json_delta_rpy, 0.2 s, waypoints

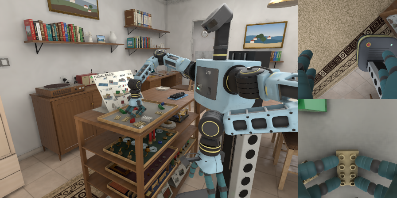R 422 -309 0, 0 0 -100, -92 -40 0, 21, tips 18 -19 108, 19 18 107, -19 19 107, -19 -18 107. L 283 343 -1, 0 0 -100, 0 -100 0, 112, tips 19 66 131, 19 -66 131, -19 -66 131, -19 66 131. Base. Camera 544 734 421, -19 -94 -27, -98 20 -2

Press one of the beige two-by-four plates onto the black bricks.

{"right": {"position": {"x": 0.4, "y": -0.5, "z": 1.4}, "grip": 0.15, "thumb": {"thumb_x": 0.0, "thumb_y": 2.1, "thumb_z": -1.1}, "index": {"index_x": 0.0, "index_y": -3.0, "index_z": -1.0}, "middle": {"middle_x": 0.0, "middle_y": -3.1, "middle_z": -1.1}, "ring": {"ring_x": 0.0, "ring_y": 3.1, "ring_z": -1.0}}, "left": {"position": {"x": 0.3, "y": -0.3, "z": -0.1}}}
